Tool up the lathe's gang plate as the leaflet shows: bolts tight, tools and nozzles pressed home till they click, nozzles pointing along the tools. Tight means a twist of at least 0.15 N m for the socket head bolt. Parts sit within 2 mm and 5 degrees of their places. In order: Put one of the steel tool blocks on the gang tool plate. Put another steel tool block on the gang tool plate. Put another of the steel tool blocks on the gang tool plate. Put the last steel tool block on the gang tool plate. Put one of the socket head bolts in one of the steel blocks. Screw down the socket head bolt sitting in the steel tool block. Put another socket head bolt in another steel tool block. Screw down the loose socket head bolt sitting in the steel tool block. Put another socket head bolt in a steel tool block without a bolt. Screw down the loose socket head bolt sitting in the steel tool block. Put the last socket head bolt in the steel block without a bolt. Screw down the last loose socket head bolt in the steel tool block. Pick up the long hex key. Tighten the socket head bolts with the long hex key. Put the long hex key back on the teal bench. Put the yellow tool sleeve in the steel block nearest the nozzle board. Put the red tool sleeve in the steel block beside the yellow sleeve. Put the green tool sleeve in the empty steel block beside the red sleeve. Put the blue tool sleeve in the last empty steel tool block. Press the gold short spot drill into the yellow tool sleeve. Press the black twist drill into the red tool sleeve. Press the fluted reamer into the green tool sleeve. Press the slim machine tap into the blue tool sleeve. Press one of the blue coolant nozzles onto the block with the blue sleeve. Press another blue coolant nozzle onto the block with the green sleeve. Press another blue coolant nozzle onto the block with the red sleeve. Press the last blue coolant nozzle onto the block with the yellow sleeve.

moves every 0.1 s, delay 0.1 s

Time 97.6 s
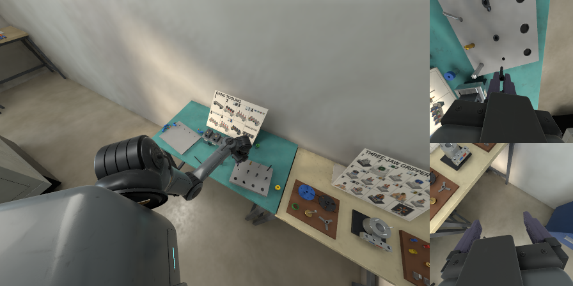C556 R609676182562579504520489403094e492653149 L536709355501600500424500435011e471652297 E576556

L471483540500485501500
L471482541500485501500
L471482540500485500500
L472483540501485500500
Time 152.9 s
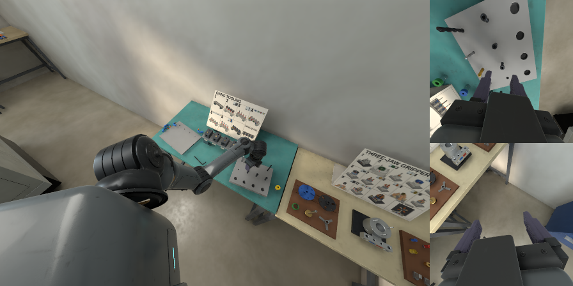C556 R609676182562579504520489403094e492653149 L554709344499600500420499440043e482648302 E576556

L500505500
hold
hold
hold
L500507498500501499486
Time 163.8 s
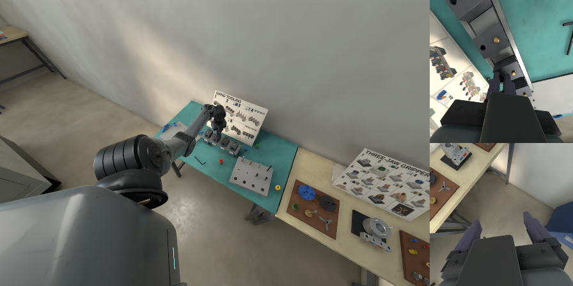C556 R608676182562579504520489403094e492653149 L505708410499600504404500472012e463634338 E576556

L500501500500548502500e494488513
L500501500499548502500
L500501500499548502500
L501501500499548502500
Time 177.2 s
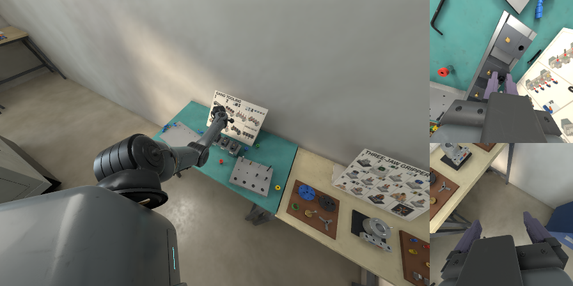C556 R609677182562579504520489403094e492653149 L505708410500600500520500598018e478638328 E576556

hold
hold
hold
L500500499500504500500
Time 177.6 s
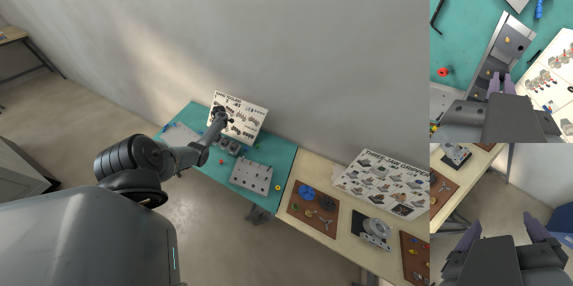C556 R609677182562579504520489403094e492653149 L505708410500600500520500598012e478638328 E576556

L500500500500523500500
L500500500500544500500
L500500499500552500500
L500500499500554500500
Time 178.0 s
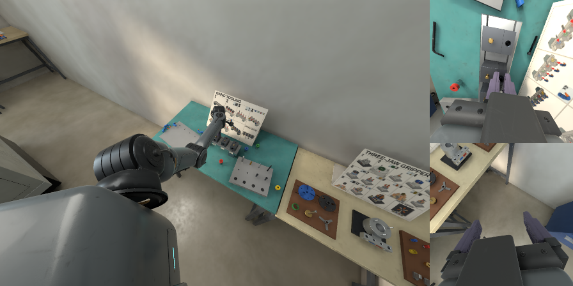C556 R609677182562579504520489403094e492653149 L505708410500600500561500579012e476640327 E576556

L500500499500554500500
L500500499500554500500
L500500499500554501500
L500500499500554501500
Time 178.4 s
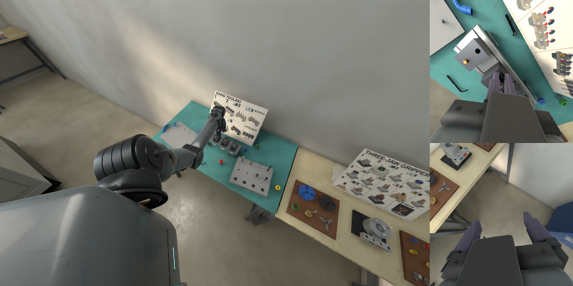C556 R609677182562579504520489403094e492653149 L505708410500600500600500509012e472641326 E576556

L500500499499555500500
L500500499499555501500
L500500499500554501500
L500500499500554500500
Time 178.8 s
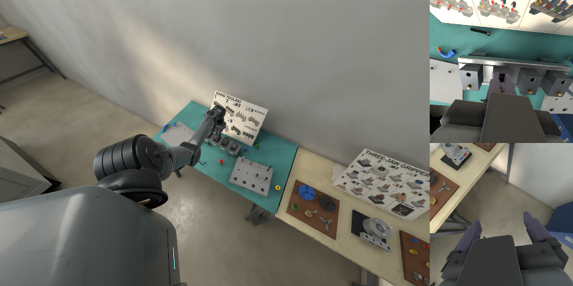C556 R609677182562579504520489403094e492653149 L505708410500600500574500433012e469640329 E576556

L500500500500554500500
L500499500500554500500
L500499500500554500500
L500499500500554501500
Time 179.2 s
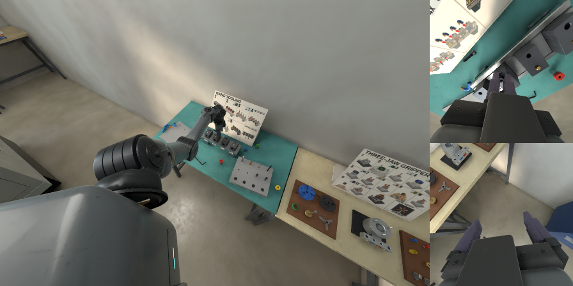C556 R609677182562579504520489403094e492653149 L505708410500600500500500400012e466637334 E576556

L500499500500553501500
L500499500500553500500
L500499500500554500500
L500499500500554500500
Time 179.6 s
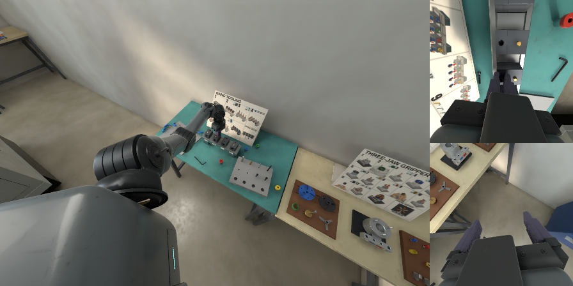C556 R609677182562579504520489403094e492653149 L505708410500600500427500432012e463631342 E576556

L500499500500554500500
L500499500500553500500
L500499500500553500500
L500499500500554500500e499491508
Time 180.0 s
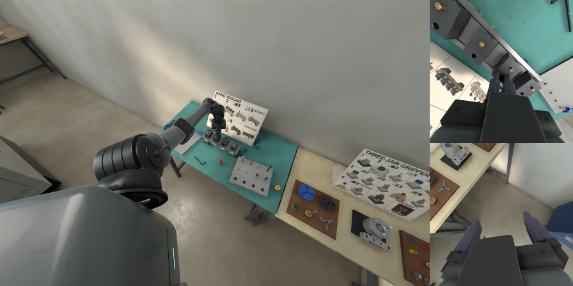C556 R609677182562579504520489403094e492653149 L505708410500600500400500508012e462624348 E576556

L500499500500553500500
L500499500500553500500
L500499500500554500500
L501499500500554500500
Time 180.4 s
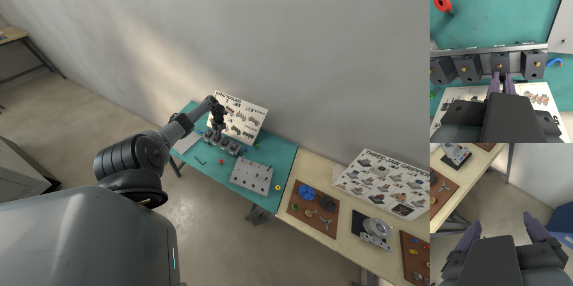C556 R609676182562579504520489403094e492653149 L505708410500600500438500579012e462619352 E576556

L501499500500553500500
L501499500500549500514
L500499499500530500506
L500499499500510500500
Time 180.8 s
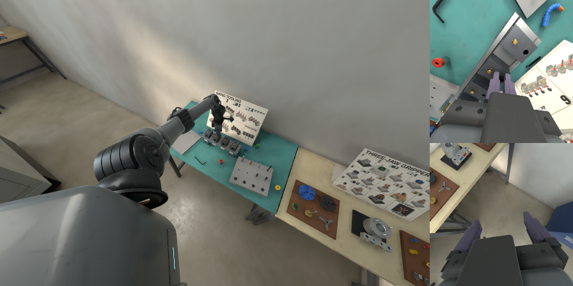C556 R609676182562579504520489403094e492653149 L505708410500600500508500600012e462615355 E576556

L500499499500502500500
L500499500500499500500
L500500500500492500500
L500500501500483500500
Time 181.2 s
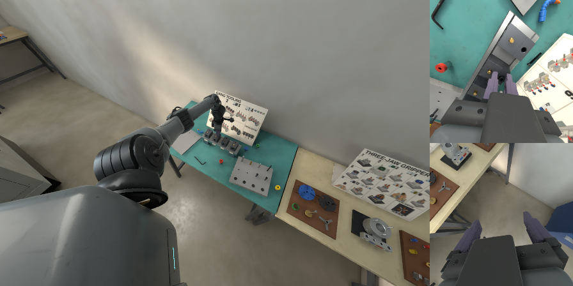C556 R609676182562579504520489403094e492653149 L505708410500600500511500599018e462615355 E576556

L500500500500468500500
L500500500500454500500
L500501500500449500500e500510493
L500501500500448500500
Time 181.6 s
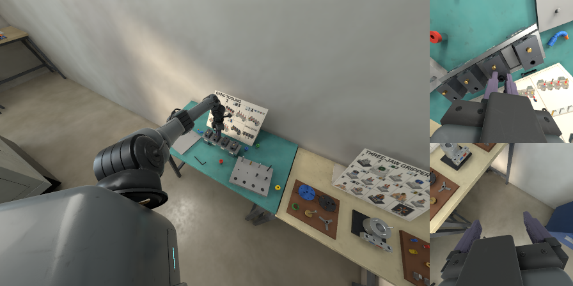C556 R609676182562579504520489403094e492653149 L505708410500600500457500590018e462616354 E576556

L500501499500447500500
L500500500500448500500
L500500500500448500500
L500500501500448500500e501512491
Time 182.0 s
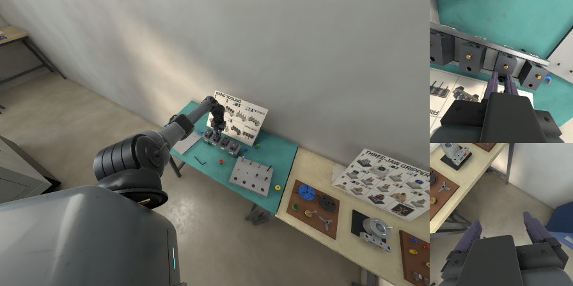C556 R609676182562579504520489403094e492653149 L505708410501600500405501531018e462620351 E576556

L500500500500448500500
L500500499500448500500
L500500501500448500500
L500500500500448500500e504514487
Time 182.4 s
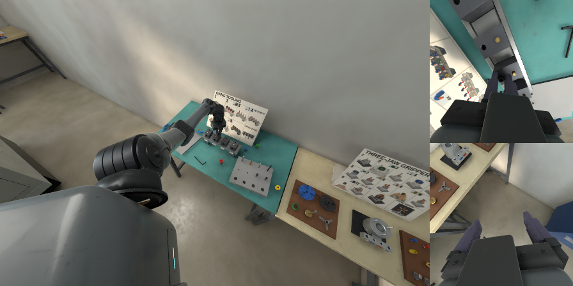C556 R609676182562579504520489403094e492653149 L505708410501600500412501453018e462625347 E576556

L500500500500447501500
L500501499500447501500
L501500500500448500500
L500500500500448500500
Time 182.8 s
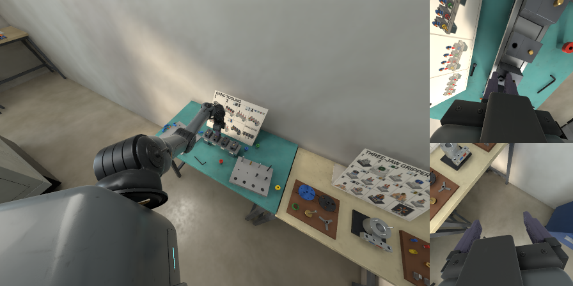C556 R609676182562579504520489403094e492653149 L505708410500600500474500403018e464631341 E576556

L500500500501448500500
L500500500501448500500
L500500500500448500500
L500500501500448500500
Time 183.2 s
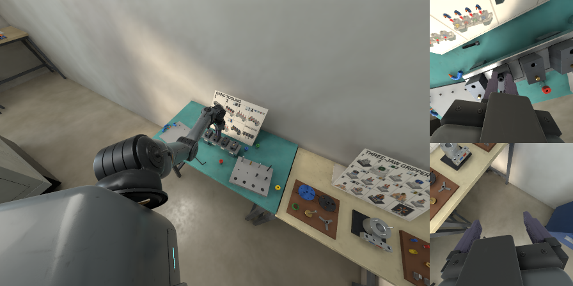C556 R609676182562579504520489403094e492653149 L504708410500600500552500415018e466637334 E576556

L500500500500448500500
L500500499500449501500
L501500500500449501500
L501500501501448500500
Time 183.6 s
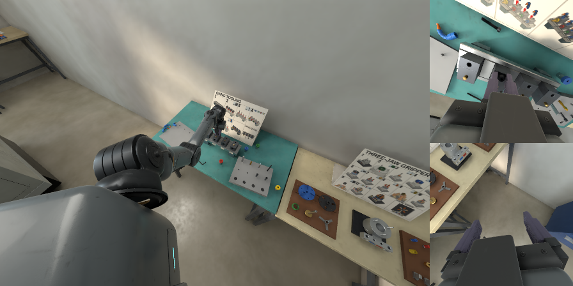C556 R609676182562579504520489403094e492653149 L505708410500600500598500478018e469640329 E576556

L500500501501448500500
L500500499500448500500
L500500500500448500500
L500500500500448500500
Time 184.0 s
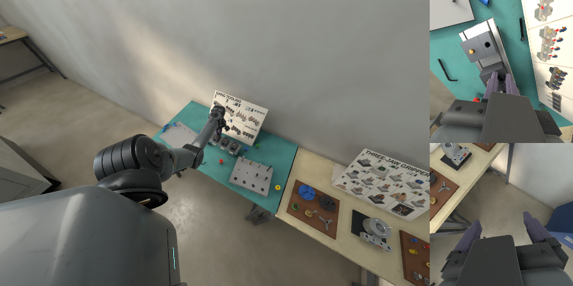C556 R609676182562579504520489403094e492653149 L505708410500600500583500556018e472641326 E576556

L500500500500448501500
L500500500500452501500
L500500501500471500500
L499500500500491500500
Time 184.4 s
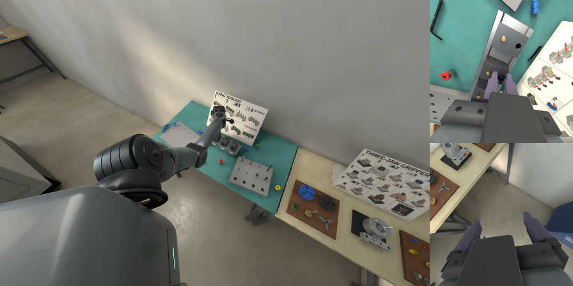C556 R609676182562579504520489403094e492653149 L505708410500600500524500597018e477639327 E576556

hold
hold
L501500500500500500482
hold
hold
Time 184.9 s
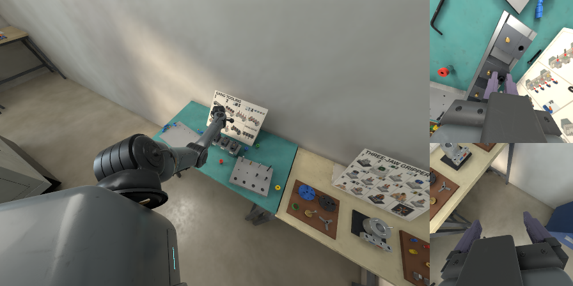C556 R609676182562579504520489403094e492653149 L505708410500600500520500598018e477639327 E576556

hold
L500500500500504500500
L500500500500523500500
L500500500500544500500
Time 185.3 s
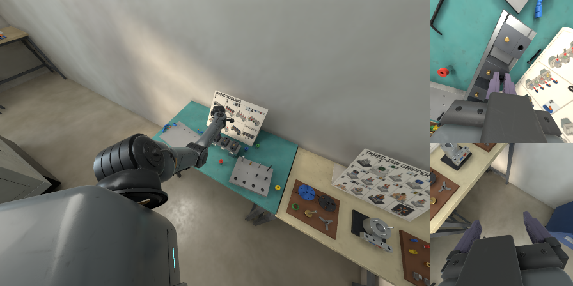C556 R609676182562579504520489403094e492653149 L505708410500600500523500597012e477639327 E576556

L500500500500552500500
L500500500500554500500
L500500500500554500500
L500500500500553500500
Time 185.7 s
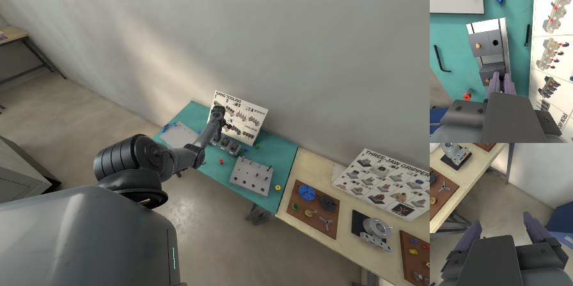C556 R608676182562579504520489403094e492653149 L505708410500600500582500557012e473641327 E576556

L500500500500553500500
L500500500500553500500
L500500500500553500500
L500500500501553500500
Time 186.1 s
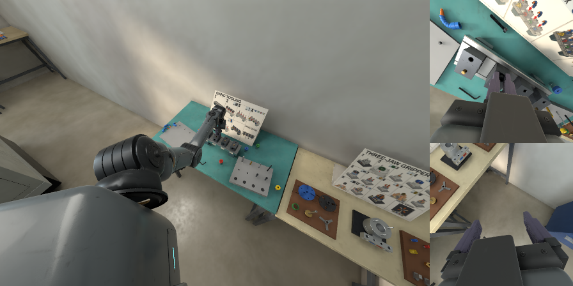C556 R608676182562579504520489403094e492653149 L505708410500600500597500478012e470640328 E576556

L500500500501553500500
L500500500500553500500
L500500500500553501500
L500500500500553501500e492487519
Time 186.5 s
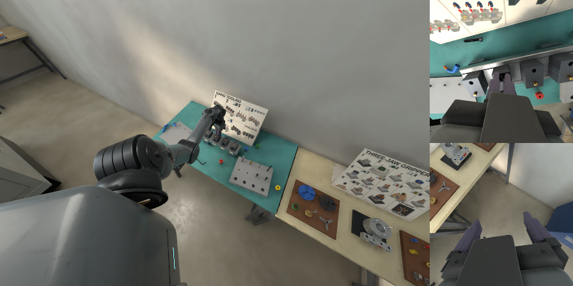C556 R609676182562579504520489403094e492653149 L505708410500600500550500413012e467638332 E576556

L500500500500553500500
L500500500500554500500
L500500500500553500500
L501499500500553500500
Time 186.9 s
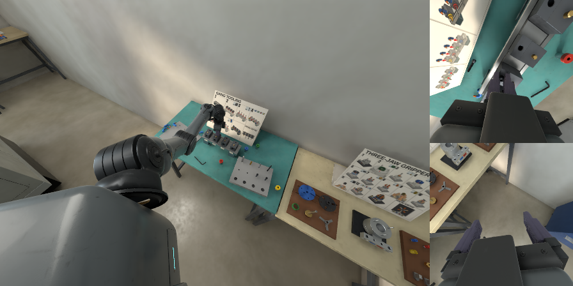C556 R608676182562579504520489403094e492653149 L505708410500600500469500405012e464632340 E576556

L501499500500553500500
L500499500500553500500
L500499499501553500500
L500499499501553500500e498491507
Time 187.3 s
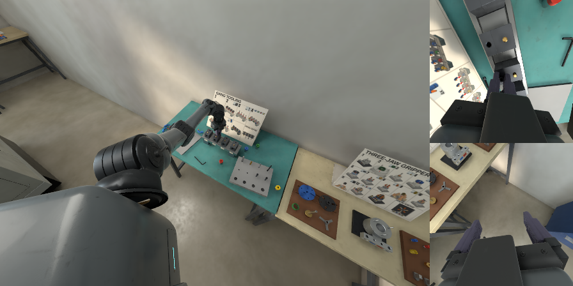C556 R609676182562579504520489403094e492653149 L505708410500600500409500458012e462625348 E576556

L500499499500554500500
L500499499500553501500
L500499499500553501500
L500499499499554500500e502492506
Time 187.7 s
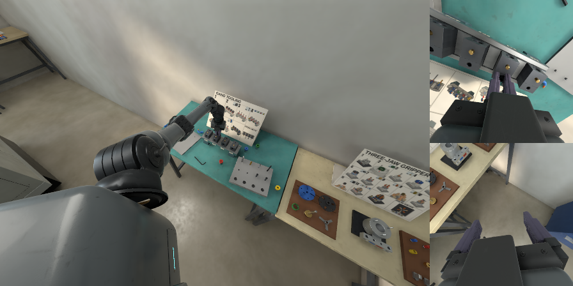C556 R609677182562579504520489403094e492653148 L505708410500600501407500538012e461621351 E576556

L500499499499554500500
L500499499500553500500
L500499499500553500500
L500499499500550501515
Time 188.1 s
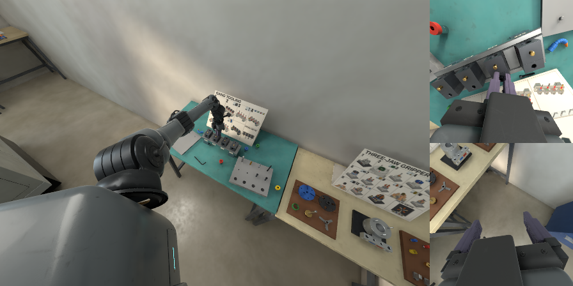C556 R609676182562579504520489403094e492653148 L505708410501600500465500594012e462617354 E576556

L500499499500531501506
hold
hold
hold
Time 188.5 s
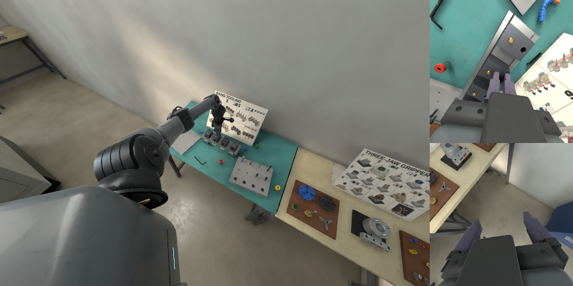C556 R609676182562579504520489403094e492653148 L505708410500600500513500599012e462615355 E576556

hold
L500500501500499500500
L500501501500493500500
L501501500500484500500
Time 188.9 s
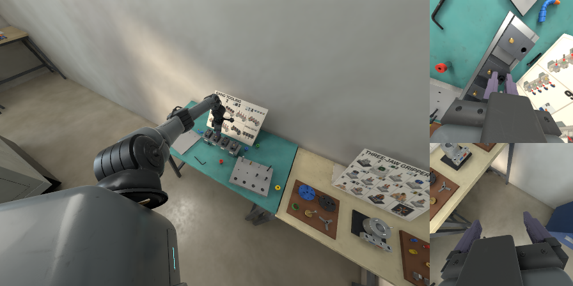C556 R609676182562579504520489403094e492653149 L504708410500600500512500599018e462614355 E576556

L501501500500469500500
L500500500500456500500
L500500500500450500500
L500500500500449500500
